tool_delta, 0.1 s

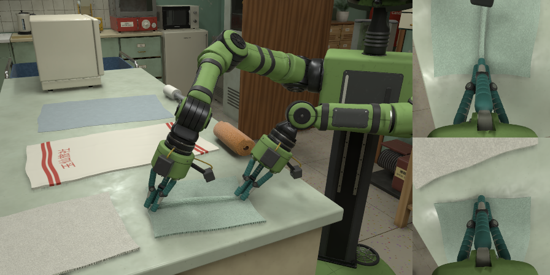R -121 447 688, -41 91 -10, -63 -21 75, 7. L 87 446 734, -56 82 -13, -60 -29 75, 6. Camera 466, 0 38 92, 100 0 0

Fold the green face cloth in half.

R507499470502502504501 L514500469502501505498
